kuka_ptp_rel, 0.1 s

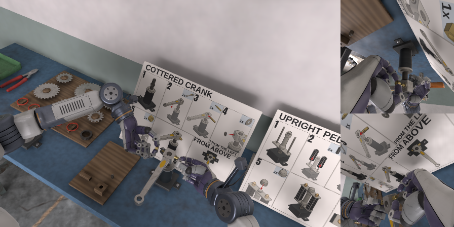R joints 42 46 -49 106 83 -36 99, 565 -45 127, -1 100 0, 77 1 -64, 11, tips 17 28 106, 18 66 108, 6 43 74, -10 40 66, -21 39 60. L joints 60 33 -56 81 116 -79 143, 561 18 129, 2 -100 0, 45 1 89, 1, tips 18 -34 106, 19 -57 108, 7 -44 66, -10 -41 59, -21 -41 54. Torso joints 631. Base. Camera 109 -196 775, 66 28 -70, 48 -87 10

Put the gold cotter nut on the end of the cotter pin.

R: PTP_REL {A1 -0.02, A2 -0.33, A3 -0.18, A4 -0.06, A5 -0.52, A6 0.10, A7 0.33}
L: PTP_REL {A1 0.62, A2 -0.73, A3 -0.37, A4 -1.03, A5 -0.02, A6 -1.09, A7 -0.48}
L: GRIP(0.0)
